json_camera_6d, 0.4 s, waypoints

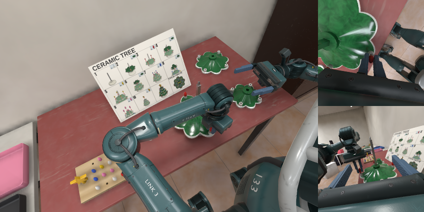R 329 -94 639, -96 25 -12, -27 -78 57, 110. L 204 88 658, 15 55 82, 58 62 -52, 14. Base. Camera 1518, -15 -55 -82
{"right": {"position": [0.329, -0.094, 0.639], "rotation": [-0.049, -0.578, -0.814, -0.271, -0.777, 0.568], "gripper": 0.110}, "left": {"position": [0.204, 0.088, 0.658], "rotation": [0.798, -0.559, 0.228, 0.584, 0.621, -0.522], "gripper": 0.014}, "base": [0.000, 0.000, 0.000]}

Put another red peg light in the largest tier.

{"right": {"position": [0.329, -0.094, 0.639], "rotation": [-0.049, -0.578, -0.814, -0.271, -0.777, 0.568], "gripper": 0.110}, "left": {"position": [0.206, 0.094, 0.667], "rotation": [0.797, -0.560, 0.228, 0.585, 0.621, -0.522], "gripper": 0.009}, "base": [0.000, 0.000, 0.000]}
